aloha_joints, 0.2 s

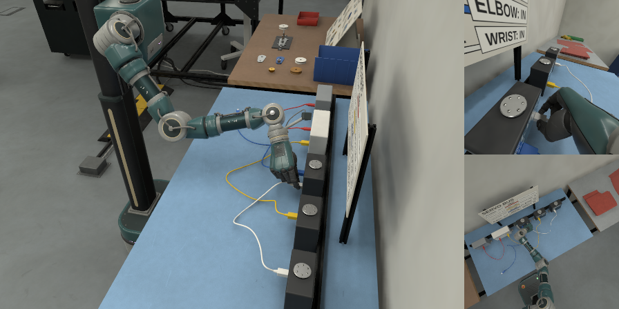R joints 39 18 -21 69 -17 -85 107, 694 -327 54, 45 -5 -89, 0 -100 6, 0, tips 11 40 122, 15 64 126, 6 45 63, -10 43 56, -22 41 51. Torso joints 707. Base. Camera 728 -1183 845, -21 75 -63, 97 25 -3
[0.686, 0.321, -0.364, 1.196, -0.302, -1.488, 1.868, 0.00, 0.011, 0.040, 0.122, 0.015, 0.064, 0.126, 0.006, 0.045, 0.063, -0.010, 0.043, 0.056, -0.022, 0.041, 0.051, 0.707, 0.000, 0.000, 0.000]

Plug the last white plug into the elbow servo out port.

[0.680, 0.325, -0.361, 1.208, -0.295, -1.477, 1.863, 0.00, 0.020, 0.072, 0.104, 0.024, 0.021, 0.103, 0.006, 0.045, 0.063, -0.010, 0.043, 0.056, -0.021, 0.041, 0.050, 0.707, 0.000, 0.000, 0.001]
